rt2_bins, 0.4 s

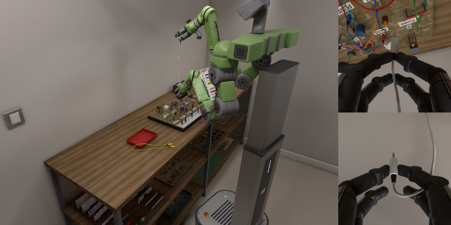R 582 -1 629, 76 21 -62, -26 97 0, 4, tips 18 -11 146, 18 9 146, -18 21 146, -18 -18 146. L 551 33 224, 63 -7 -77, 21 98 8, 1, tips 19 8 147, 18 -10 147, -18 -7 146, -18 4 146. Base. Camera -562 1172 921, 65 -61 -47, -69 -73 0

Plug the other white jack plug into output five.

0 141 90 72 131 126 132 255 128 128 128 128 128 128 128 128 128 128 128 128 112 80 118 123 129 105 255 128 128 128 128 128 128 128 128 128 128 128 128 128 128 128
